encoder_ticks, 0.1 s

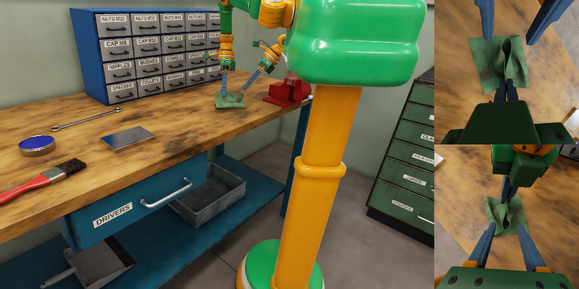R joints 72 -10 -99 75 -101 43 9, 291 215 965, -4 60 -80, 97 -18 -18, 44. L joints -67 145 8 87 139 -51 -81, 293 305 930, -33 2 -94, -94 -2 33, 3. Torso joints 900. Camera -830 361 1293, 88 -3 -48, -1 -100 4
2866,1932,920,2901,900,2538,2155,44,1291,3701,2144,3032,3633,1472,1121,3,900

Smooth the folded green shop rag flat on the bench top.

2871,1935,916,2913,892,2538,2160,44,1291,3701,2144,3033,3633,1473,1122,0,900
